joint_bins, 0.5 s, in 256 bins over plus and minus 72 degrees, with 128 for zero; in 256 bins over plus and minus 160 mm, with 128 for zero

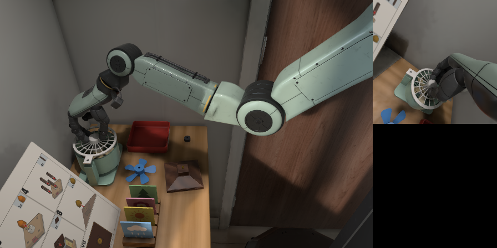R joints 19 33 73 13 -71 -21, 761 -166 881, 0 0 -100, 100 4 0, 23, tips 19 34 149, 31 76 150, 8 76 149, -14 51 70. Torso joints 661. Base. Camera 468 411 1426, 3 -76 -65, -100 -4 0

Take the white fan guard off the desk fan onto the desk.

128 125 136 128 123 129 19 128 128 128 128 128 128 128 128 128 128 128 128 128 128 128 128
